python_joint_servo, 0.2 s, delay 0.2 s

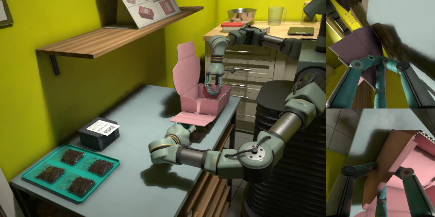R joints 97 25 -89 103 -104 89 143, 466 0 841, -2 31 -95, 2 95 31, 10, tips 0 -18 146, 9 7 145, -6 8 146. L joints 46 70 -45 74 -61 107 54, 450 362 848, 5 -97 -23, -1 23 -97, 0, tips 0 5 147, 6 -4 146, -5 -4 147. Torso joints 181. Base. Camera 87 1147 1413, 45 -75 -48, -88 -47 -8
right.servo_j([1.701, 0.428, -1.553, 1.797, -1.821, 1.560, 2.489])
right.gripper.move(0.010)
right.move_thumb(0.000, -0.018, 0.146)
right.move_index(0.009, 0.007, 0.145)
right.move_middle(-0.006, 0.008, 0.146)
left.servo_j([0.795, 1.223, -0.787, 1.292, -1.069, 1.871, 0.948])
left.gripper.move(0.000)
left.move_thumb(0.000, 0.005, 0.147)
left.move_index(0.006, -0.004, 0.146)
left.move_middle(-0.005, -0.004, 0.147)
torso.move(0.181)
base.move(0.000, 0.000, 0.000)

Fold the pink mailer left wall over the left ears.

right.servo_j([1.866, 0.373, -1.569, 1.710, -1.752, 1.725, 2.340])
right.gripper.move(0.045)
right.move_thumb(0.000, -0.035, 0.146)
right.move_index(0.027, 0.015, 0.146)
right.move_middle(-0.024, 0.014, 0.146)
left.servo_j([0.795, 1.224, -0.787, 1.294, -1.069, 1.869, 0.951])
left.gripper.move(0.026)
left.move_thumb(0.000, -0.017, 0.132)
left.move_index(-0.019, 0.010, 0.126)
left.move_middle(0.022, 0.013, 0.124)
